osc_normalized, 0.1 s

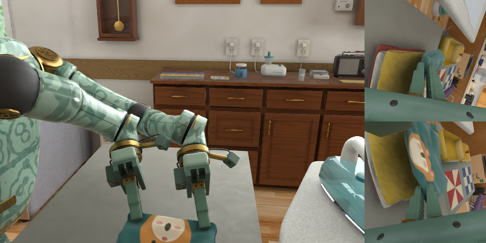R 526 -25 122, 50 -65 -56, 15 -58 80, 7. L 650 7 114, 39 -70 -60, 17 -59 79, 6. Base. Camera 793 -497 487, -33 89 -31, 94 35 0

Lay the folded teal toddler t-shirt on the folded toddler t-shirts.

[-0.012, 0.024, -0.031, 0.000, 0.000, 0.000, 0.93, -0.009, 0.028, -0.027, -0.013, -0.005, 0.000, 0.90, 0.000, 0.000, 0.000]
